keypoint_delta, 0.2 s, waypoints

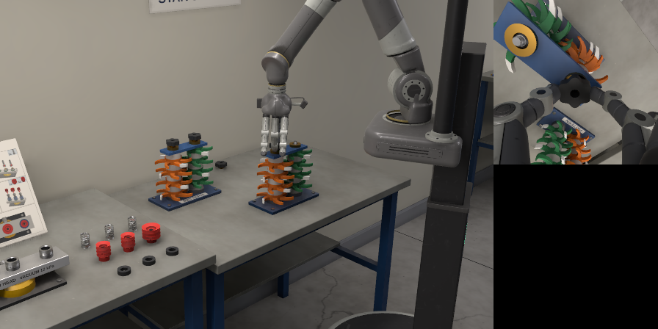R 102 676 2008, 0 100 0, -11 0 -99, 36, tips 0 -32 176, 30 119 161, 0 27 178, -30 116 164. Base. Camera 903, 0 35 94, 100 -1 0

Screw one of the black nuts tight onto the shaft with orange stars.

R499500500513500480487500519t500527490i500492506m500464484r500495504 B500500500
